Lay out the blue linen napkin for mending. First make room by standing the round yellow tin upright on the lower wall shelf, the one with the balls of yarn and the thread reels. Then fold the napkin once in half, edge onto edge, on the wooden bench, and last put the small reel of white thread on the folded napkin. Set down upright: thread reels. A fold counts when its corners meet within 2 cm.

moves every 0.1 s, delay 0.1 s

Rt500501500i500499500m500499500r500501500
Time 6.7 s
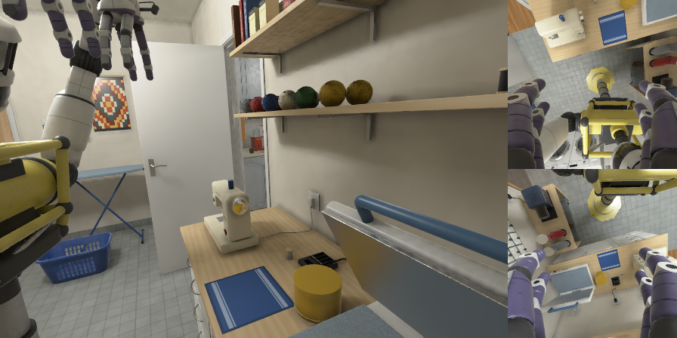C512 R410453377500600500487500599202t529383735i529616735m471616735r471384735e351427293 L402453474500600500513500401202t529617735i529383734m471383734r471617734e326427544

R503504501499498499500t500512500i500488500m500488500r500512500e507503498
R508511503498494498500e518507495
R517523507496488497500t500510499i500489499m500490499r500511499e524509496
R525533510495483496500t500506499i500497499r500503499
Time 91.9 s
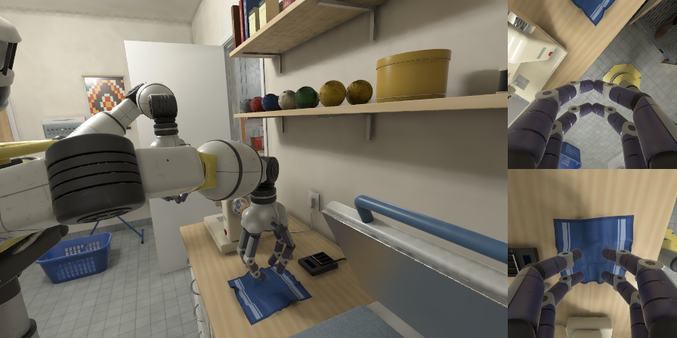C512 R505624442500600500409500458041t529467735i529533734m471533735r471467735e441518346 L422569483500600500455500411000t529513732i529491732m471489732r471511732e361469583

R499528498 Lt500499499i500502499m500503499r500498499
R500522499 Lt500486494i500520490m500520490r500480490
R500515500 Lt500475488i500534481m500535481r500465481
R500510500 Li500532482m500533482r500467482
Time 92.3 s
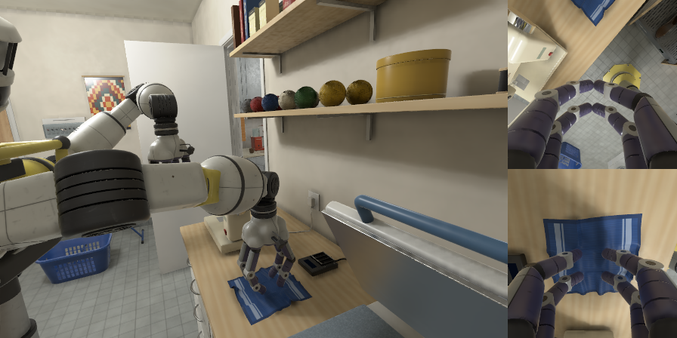C512 R505636441500600500409500458042t529466735i529534734m471534735r471466735e442524346 L422569483500600500455500411000t529512731i529492731m471490731r471510731e361469583

R500508500 Lt500484492i500523487m500524487r500476487
R500506500 Lt500491495i500516492m500516492r500484492
Lt500497498i500507497m500508497r500492497
Lt500503500i500499500m500499500r500501500
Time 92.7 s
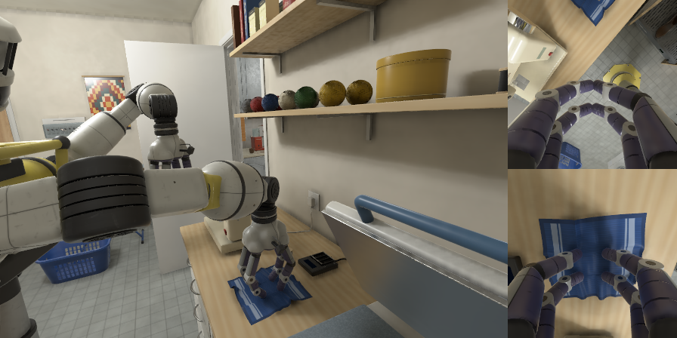C512 R505638441500600500409500458041t529466734i529533734m471534735r471466734e442525346 L422569483500600500455500411000t529512731i529492731m471490731r471509731e361469583

Rt501500500 Lt500505501i500494502m500495502r500505502
hold
Rt500505500i500496500m500495500r500505500 Lt500499500i500501500m500501500r500499500
Lt500486495i500519491m500519491r500481491
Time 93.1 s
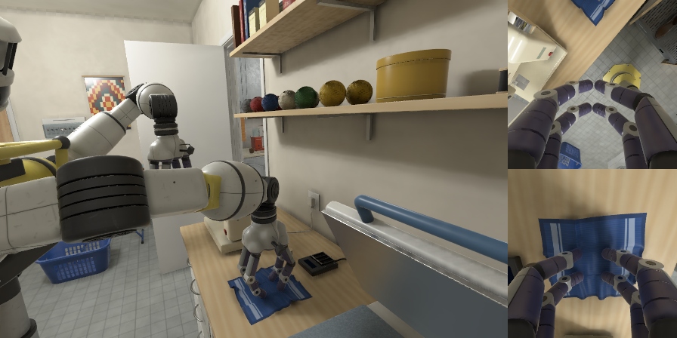C512 R505638441500600500409500458041t530467734i529533734m471533734r471466734e442525346 L422569483500600500455500411004t529517732i529487733m471486733r471514733e361469583

Rt500505500i500496500m500495500r500505500 Lt500475489i500534482m500534482r500466482
Rt500505500i500496500m500495500r500505500 Lt500477488i500532481m500533481r500467481
Ri500496500m500496500r500504500 Lt500484492i500524487m500525487r500476487
Rt500504500i500496500m500496500r500504500 Lt500490495i500516492m500516492r500484492
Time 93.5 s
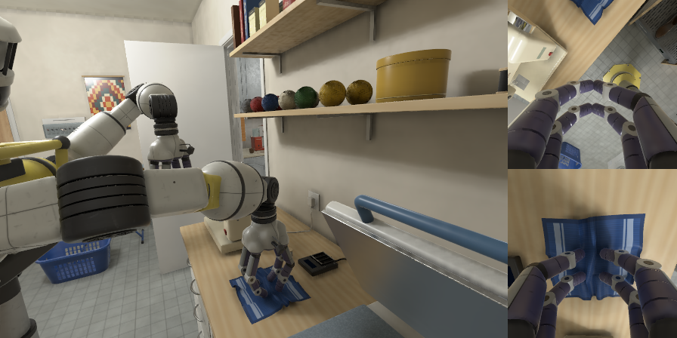C512 R505638441500600500409500458029t529474734i529528734m471527734r471473734e442525346 L422569483500600500455500411000t529511731i529492731m471490731r471509730e361469583

Rt500504500i500496500m500496500r500504500 Lt500496498i500508496m500508496r500492496
Rt500504500i500496500m500496500r500504500 Lt500502500i500499500m500499500r500501500
Rt500504500i500496500m500496500r500504500 Lt500506501i500494502m500495502r500505502
Rt500504500i500496500m500496500r500504500
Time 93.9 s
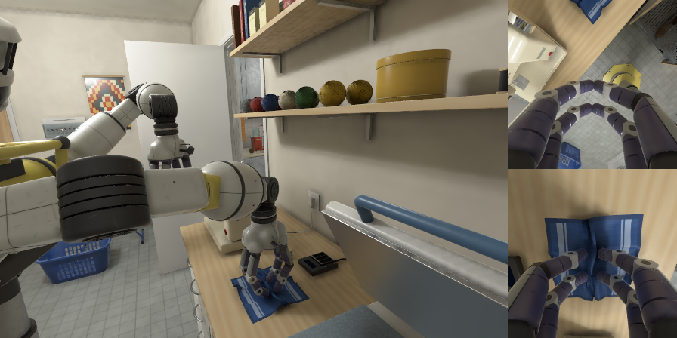C512 R505638441500600500409500458020t529478734i529524734m471523734r471477734e442525346 L422569483500600500455500411000t529513731i529491731m471489731r471510731e361469583

Rt500504501i500496501m500496501r500504501 Lt500499500i500500501m500501500r500500501
Rt500504501i500496501m500496501r500504501 Lt500485495i500519492m500519492r500482492
Rt500504500i500496500m500496500r500504500 Lt500475489i500534482m500534482r500466482
Rt500506500i500495500m500495500r500506500 Lt500477489i500533481m500533481r500467481
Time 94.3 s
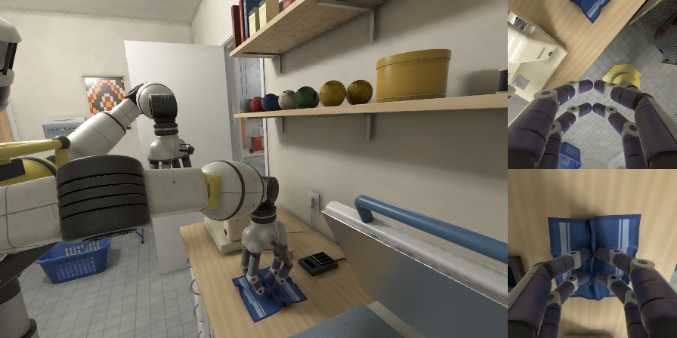C512 R505638441500600500409500458010t529484735i529519735m471518735r471482735e442525346 L422569483500600500455500411000t529513731i529491732m471489731r471511732e361469583

Rt500505500i500495500m500495500r500505500 Lt500484492i500525487m500524487r500475487
Rt500505500i500495500m500495500r500505500 Lt500491496i500517492m500516493r500483492
Rt500505500i500495500m500495500r500505500 Lt500497498i500508496m500508496r500492496
Rt500501500i500494500m500494500r500506500 Lt500503500i500500499m500499500r500500499
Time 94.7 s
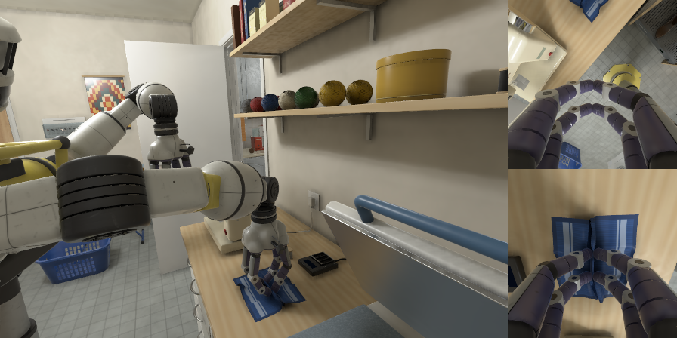C512 R505638441500600500409500458000t529489735i529515735m471513735r471487735e442525346 L422569483500600500455500411000t529511731i529492732m471490731r471510731e361469583

Ri500499499m500498499r500507499 Lt500506502i500494502m500495502r500505502
Rt500511495i500485493m500486493r500515493 Lm500495502
Rt500523489i500471485m500470484r500530484 Lt500499500i500501500m500500501r500499500
Rt500532483i500456476m500456475r500543475 Lt500486494i500519491m500519491r500481491
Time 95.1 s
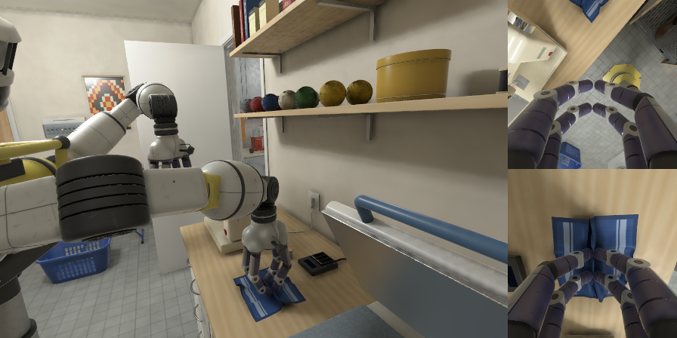C512 R505638441500600500409500458000t529489735i529514735m471513736r471489736e442525346 L422569483500600500455500411004t529517733i529487733m471486732r471514732e361469583

Rt500532483i500456475m500455475r500543475 Lt500475489i500534482m500534482r500466482
Lt500477489i500532482m500533481r500467482
Lt500484492i500524487m500525487r500476487
Lt500491495i500516492m500517492r500484492
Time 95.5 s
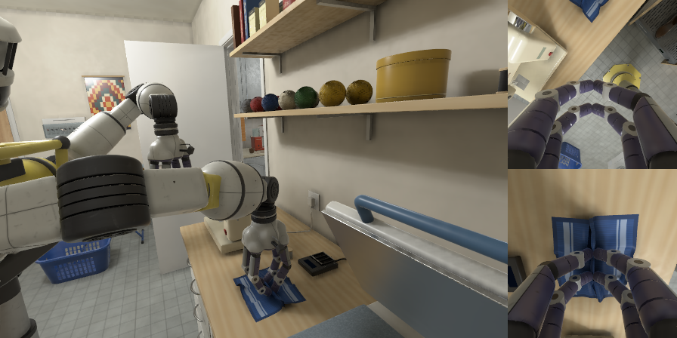C512 R505638441500600500409500458000t529490735i529514735m471513735r471489735e442525346 L422569483500600500455500411000t529511731i529492731m471490731r471509730e361469583

Lt500497498i500508497m500508496r500492497
Lt500502500i500500501m500499500r500501500
Lt500505502i500494503m500495502r500505503
Lr500505502
Lt500499500i500500499m500501500r500501500
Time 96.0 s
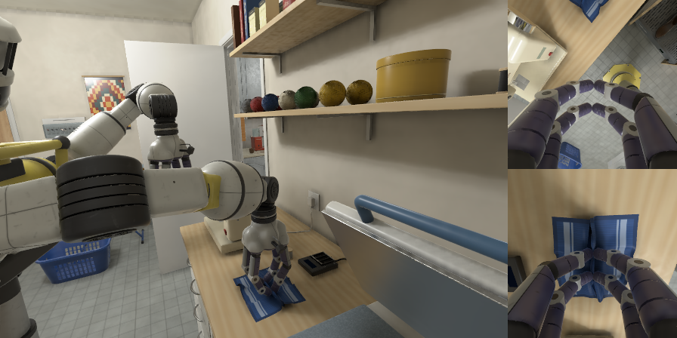C512 R505638441500600500409500458000t529490735i529514735m471512735r471489735e442525346 L422569483500600500455500411003t529517733i529488733m471486732r471513733e361469583

Lt500486494i500519491m500519491r500481491
Lt500475489i500534482m500534482r500466482
Lt500477489i500532482m500533482r500467482
Lt500484492i500524487m500525487r500476487
Lt500490495i500516492m500516492r500484492
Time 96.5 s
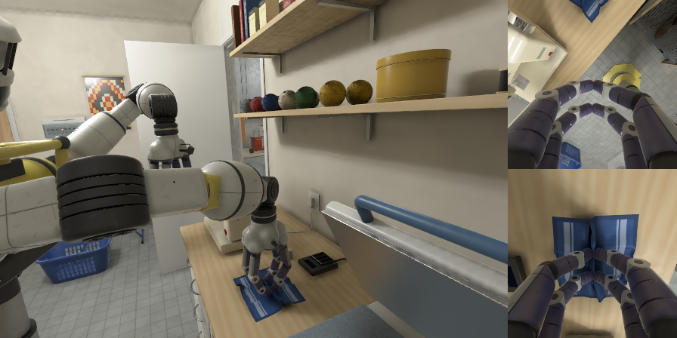C512 R505638441500600500409500458000t529490735i529514735m471512735r471489735e442525346 L422569483500600500455500411000t529512731i529492731m471490731r471510731e361469583

Lt500496498i500508497m500508497r500492497
Lt500502500i500499500m500499500r500501500
Lt500506501i500494502m500495502r500505502
Lt500505501i500494502
Lt500499500i500500501m500501500r500500501
Lt500485495i500519492m500519492r500481492
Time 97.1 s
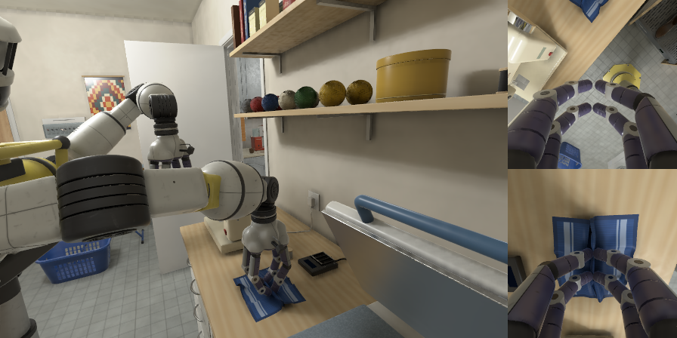C512 R505638441500600500409500458000t529490735i529514735m471512735r471489735e442525346 L422569483500600500455500411005t529518732i529487733m471486732r471514732e361469583

Lt500475489i500535482m500534482r500466482
Lt500477489i500533481m500533482r500467481
Lt500484492i500525486m500524487r500475486
Lt500491495i500516492m500516492r500483492
Lt500497498i500508496m500508496r500492496
Lt500502500i500499500m500499500r500500499
Lt500505502i500494502m500495502r500505502
hold
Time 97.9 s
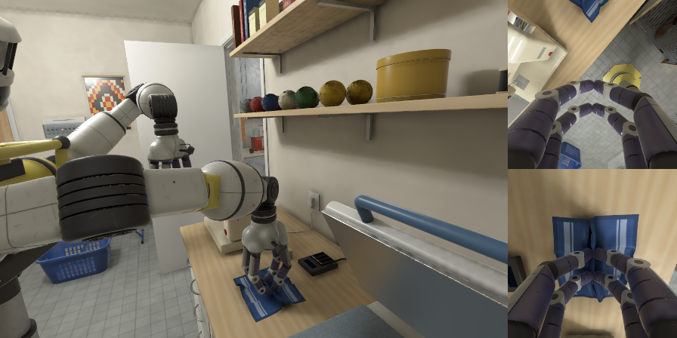C512 R505638441500600500409500458000t529490735i529514735m471512735r471489735e442525346 L422569483500600500455500411000t529513731i529491732m471489731r471511731e361469583

Lt500500501i500501500m500500501r500499500
Lt500486494i500519491m500519491r500481491
Lt500475488i500534482m500534482r500466482
Lt500477488i500532481m500533481r500467481
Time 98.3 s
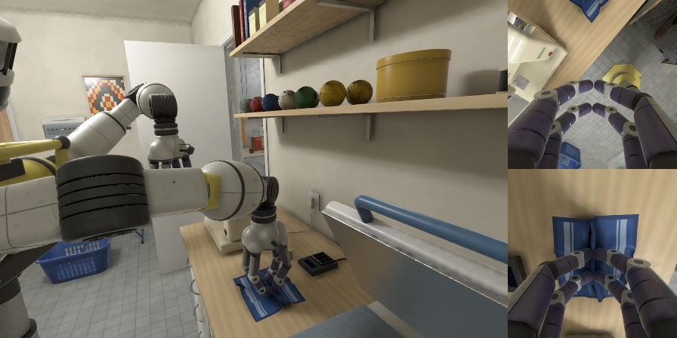C512 R505638441500600500409500458000t529490735i529514735m471512735r471489735e442525346 L422569483500600500455500411000t529512731i529492731m471490731r471510731e361469583

Lt500484492i500524487m500525487r500476487
Lt500490495i500516492m500516492r500484492
Lt500496498i500508497m500508497r500492497
Lt500502500i500499500m500499500r500501500
Lt500505501i500494502m500495502r500505502
Li500494502r500505502
Lt500499500i500500501m500501500r500500501
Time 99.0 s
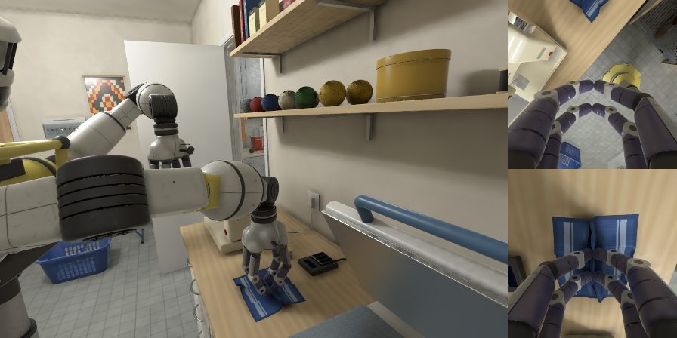C512 R505638441500600500409500458000t529490735i529514735m471512735r471489735e442525346 L422569483500600500455500411002t529516732i529489732m471487732r471513732e361469583

Lt500486495i500519492m500519492r500481492
Lt500475489i500534482m500534482r500466482
Lt500477489i500533481m500533481r500467481
Lt500484492i500524487m500524487r500475487
Lt500491495i500516492m500516492r500484492
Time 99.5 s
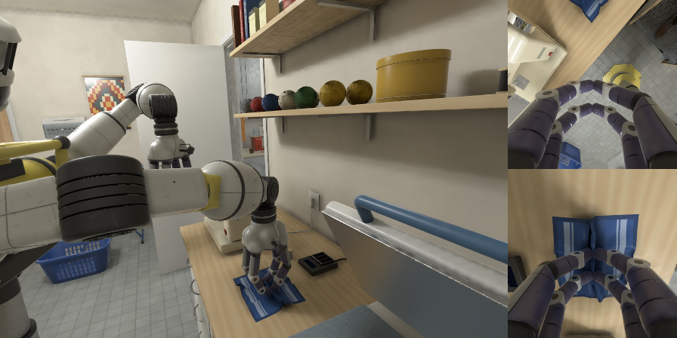C512 R505638441500600500409500458000t529490735i529514735m471512735r471489735e442525346 L422569483500600500455500411000t529511731i529492732m471490731r471510731e361469583

R500498500 Lt500497498i500508496m500508496r500492496
R501491500 Lt500502500i500499500m500499500r500501500
R503482501 Lt500505502i500494502m500495502r500505502
R505476502
R506476502 Lt500500501i500501500m500500501r500499500
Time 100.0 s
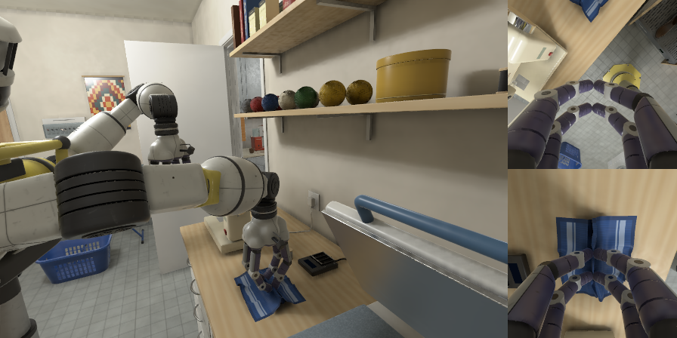C512 R506632442500600500409500458000t529490735i529514735m471512735r471489735e441522346 L422569483500600500455500411003t529516733i529488733m471486732r471514733e361469583

R507477503 Lt500486494i500519491m500519491r500481491
R510475505e497490513 Lt500475488i500534482m500534482r500466482
R513473506 Lt500477488i500533481m500533481r500467481
R515474507 L500500500t500484492i500524487m500525487r500476487
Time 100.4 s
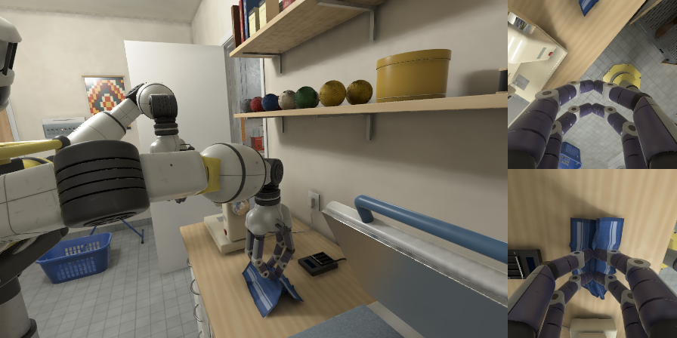C512 R509623443500600500409500458000t529490735i529514735m471512735r471489735e441520348 L422569483500600500455500411000t529512731i529492731m471490731r471509730e361468583

R515478507 Lt500490495i500516492m500516492r500484492
R514481506 Lt500496498i500508497m500508497r500492497
R511485505 Lt500502500i500499500m500499500r500501500
R506492503 Lt500505501i500494502m500495502r500505502
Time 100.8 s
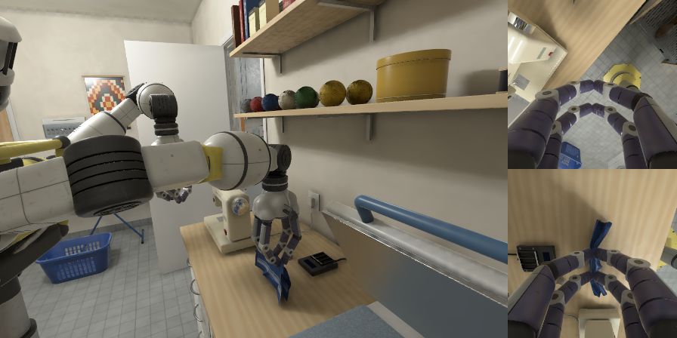C512 R515613446499600500409499458000t529490735i529514735m471512735r471489735e439519356 L422569483500600500455500411000t529513731i529492731m471489731r471510731e361468583

Li500494502
Lt500499500i500500501m500501500r500500501
R500500500 Lt500486495i500519492m500519492r500482492
Lt500475489i500534482m500534482r500466482
